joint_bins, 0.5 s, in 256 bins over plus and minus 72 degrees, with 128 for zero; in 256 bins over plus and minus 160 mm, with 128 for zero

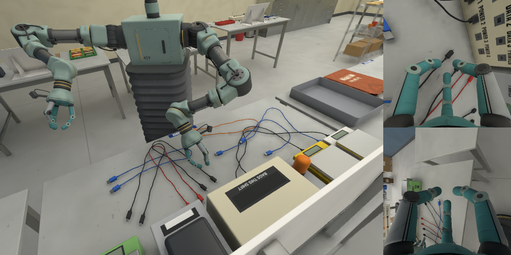R joints -64 110 45 135 47 -67 -73, 502 -335 223, 74 0 -67, -67 0 -74, 27, tips 0 -21 146, 19 11 147, -18 11 147. L joints 74 33 -109 108 73 -121 -7, 529 257 57, 50 50 -71, 51 50 70, 26, tips 0 21 146, 19 -11 146, -18 -11 146. Torso joints 436. Base. Camera 1042 270 670, -77 -9 -63, -8 100 -4

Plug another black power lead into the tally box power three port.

128 128 128 128 128 128 128 48 128 128 128 128 128 128 128 128 128 124 129 130 110 114 148 111 47 128 128 128 128 128 128 128 128 128 128 128 128 128
